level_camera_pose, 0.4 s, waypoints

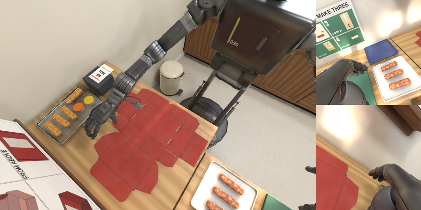R -237 602 212, -26 93 -27, -62 -37 -69, 96, tips 15 -12 123, 21 106 124, 4 106 125, -13 107 122, -28 104 102. L 409 463 -12, -28 95 15, 54 3 84, 96, tips 15 12 123, 21 -106 124, 4 -106 125, -13 -107 122, -28 -104 102. Base. Camera 1539, -1 88 48, 100 1 0
R441651303474593473438463431096t500500500i500500500m500500500r500500500l500500500 L602616247472595515554503584096t500500500i500500500m500500500r500500500l500500500 B500500500

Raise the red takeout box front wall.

L572634238465592515551505586096
